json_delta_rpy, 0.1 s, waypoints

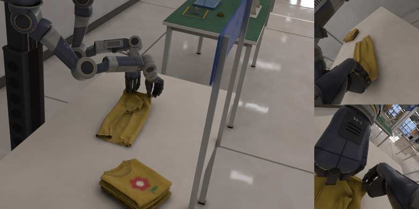R 474 209 58, 1 -4 -100, 0 100 -4, 0, tips 17 44 122, 22 57 125, 4 55 125, -12 51 122, -28 52 109. L 361 190 59, 1 -5 -100, -40 91 -5, 0, tips 14 -41 123, 16 -56 126, 4 -53 125, -13 -49 122, -28 -50 109. Base. Camera 1128 -1479 1051, -29 81 -50, 91 40 11

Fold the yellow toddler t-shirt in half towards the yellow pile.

{"right": {"position": {"x": 2.2, "y": -7.3, "z": 16.8}, "rotation": {"roll": -1.3, "pitch": 0.1, "yaw": 0.0}, "thumb": {"thumb_x": 2.6, "thumb_y": 22.3, "thumb_z": -11.1}, "index": {"index_x": -2.4, "index_y": -16.9, "index_z": -7.2}, "middle": {"middle_x": 0.7, "middle_y": -7.6, "middle_z": -3.7}, "ring": {"ring_x": 0.0, "ring_y": 0.2, "ring_z": 0.0}, "little": {"little_x": 0.3, "little_y": 1.7, "little_z": 0.0}}, "left": {"position": {"x": 1.3, "y": -7.5, "z": 17.0}, "rotation": {"roll": -1.0, "pitch": -0.5, "yaw": 0.0}, "thumb": {"thumb_x": 4.7, "thumb_y": -24.9, "thumb_z": -12.3}, "index": {"index_x": 3.1, "index_y": 19.1, "index_z": -8.0}, "middle": {"middle_x": 0.8, "middle_y": 7.8, "middle_z": -3.8}, "ring": {"ring_x": 0.1, "ring_y": 0.4, "ring_z": -0.1}, "little": {"little_x": 0.1, "little_y": -0.4, "little_z": 0.0}}, "base": {"forward": 0.2, "left": 0.0, "turn_left": 0.0}}
